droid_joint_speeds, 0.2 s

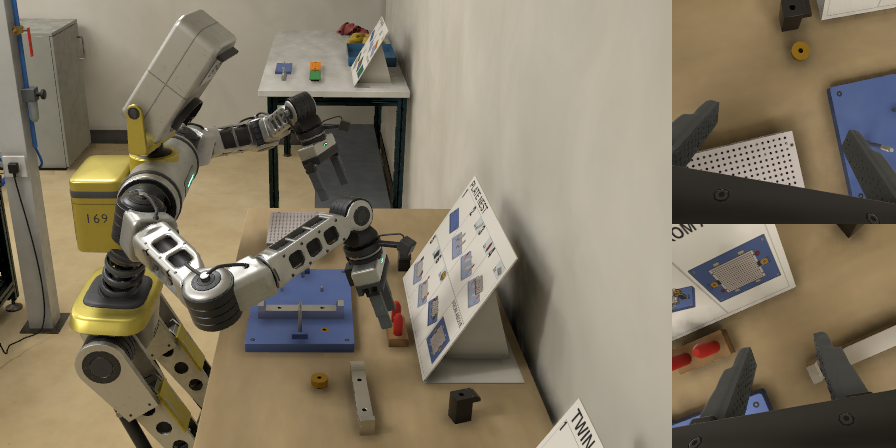R joints 77 58 -62 99 -109 93 46, 518 -319 133, 34 -4 -94, -18 -98 -2, 53. L joints 75 55 -50 124 -99 99 38, 425 192 186, 39 -17 -91, -41 -91 0, 110. Torso joints 380. Base. Camera 393 -1592 869, 2 92 -40, 100 -2 1

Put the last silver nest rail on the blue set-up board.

[-0.08, 0.02, -0.03, -0.05, -0.10, 0.25, 0.95, 0.52, -0.03, 0.57, 0.27, -0.24, 0.44, 0.06, -0.78, 0.00, 0.000, 0.000, 0.000, 0.00]
